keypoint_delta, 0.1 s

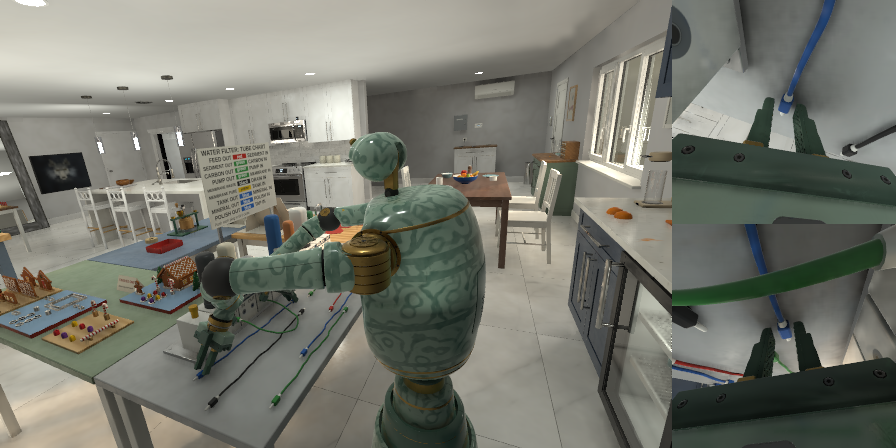R -234 633 1165, 25 87 43, -87 0 50, 24. L -449 629 782, -40 85 -34, 85 20 -49, 24. Base. Camera 654, -2 27 96, 100 8 0

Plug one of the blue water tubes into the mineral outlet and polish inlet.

R501505501498500500498499500 L500505499499499500499499501 B500500500
